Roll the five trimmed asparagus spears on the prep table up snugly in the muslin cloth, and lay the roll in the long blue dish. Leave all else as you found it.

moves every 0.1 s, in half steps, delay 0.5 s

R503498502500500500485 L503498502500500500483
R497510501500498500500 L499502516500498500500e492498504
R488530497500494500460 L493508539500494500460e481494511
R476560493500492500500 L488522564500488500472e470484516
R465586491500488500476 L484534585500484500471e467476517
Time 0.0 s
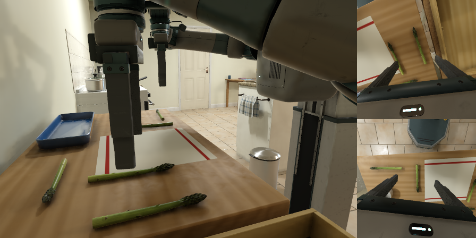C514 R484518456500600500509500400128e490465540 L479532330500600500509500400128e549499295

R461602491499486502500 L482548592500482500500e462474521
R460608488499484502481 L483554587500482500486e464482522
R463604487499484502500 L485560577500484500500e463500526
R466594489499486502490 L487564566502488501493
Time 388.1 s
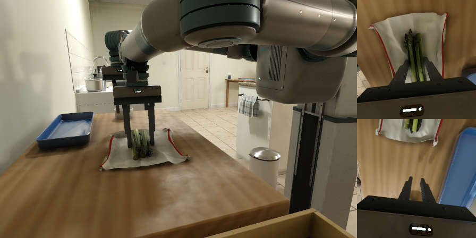C514 R444545457500600500404500471028e488465530 L470558399501600500402501479051e513480327

hold
hold
hold
hold
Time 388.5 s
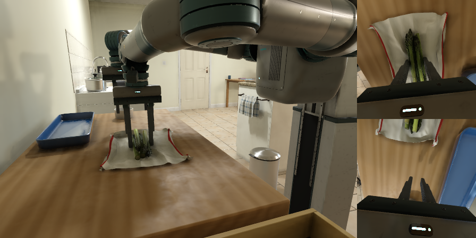C514 R444545457500600500404500471028e488465530 L470558399501600500402501479049e513480327

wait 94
L503496499
L503494499
L503492502
L503490502
L502488501
L502488501
L502490501
L502490501
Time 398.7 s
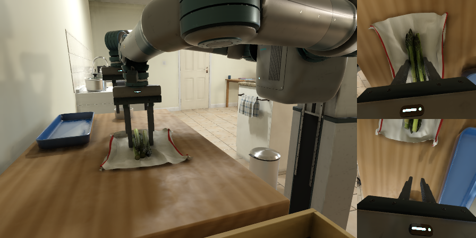C514 R444545457500600500404500471028e488465530 L470558399501600500402501479048e513480327

hold
L502492501
hold
hold
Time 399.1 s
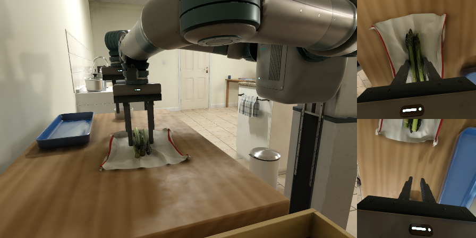C514 R444545457500600500404500471028e488465530 L470556399501600500402501479048e513479327

hold
hold
hold
hold
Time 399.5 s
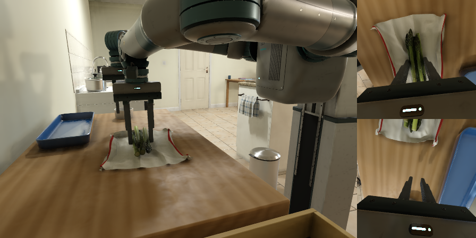C514 R444545457500600500404500471028e488465530 L470555399501600500402501479048e513479327

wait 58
L503492499499498502500
L504486498499496502500
L503482495500494500500
L506482492500494500500
L507484490500494500500
L508486488500492500500
L507490486500484500500
